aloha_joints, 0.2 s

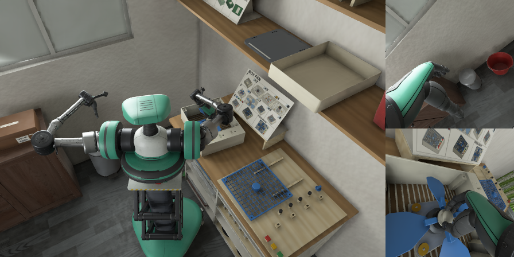R joints 84 40 -98 77 67 -106 148, 515 -319 878, 0 1 -100, -35 -94 -1, 26, tips 14 27 124, 24 67 125, 6 68 124, -10 41 57, -21 40 52. L joints 65 113 -49 136 77 -69 58, 365 405 1095, 0 0 -100, -91 -42 0, 96, tips 15 12 123, 21 -106 124, 4 -106 125, -13 -107 122, -28 -104 102. Torso joints 289. Base. Camera -842 -217 2271, 67 1 -74, 1 -100 -1
[1.132, 1.980, -0.847, 2.377, 1.345, -1.210, 1.006, 1.00, 0.015, 0.012, 0.123, 0.021, -0.106, 0.124, 0.004, -0.106, 0.125, -0.013, -0.107, 0.122, -0.028, -0.104, 0.102, 1.474, 0.705, -1.706, 1.345, 1.162, -1.844, 2.584, 0.27, 0.014, 0.027, 0.124, 0.024, 0.067, 0.125, 0.006, 0.068, 0.124, -0.010, 0.041, 0.057, -0.021, 0.040, 0.052, 0.289, 0.000, 0.000, 0.000]

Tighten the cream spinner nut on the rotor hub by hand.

[1.135, 1.986, -0.849, 2.380, 1.348, -1.207, 1.005, 1.00, 0.015, 0.012, 0.123, 0.021, -0.106, 0.124, 0.004, -0.106, 0.125, -0.013, -0.107, 0.122, -0.028, -0.104, 0.102, 1.471, 0.688, -1.673, 1.296, 1.202, -1.893, 2.646, 0.13, 0.015, 0.030, 0.123, 0.024, 0.066, 0.124, 0.006, 0.066, 0.124, -0.010, 0.041, 0.057, -0.021, 0.041, 0.051, 0.289, 0.000, 0.000, 0.000]
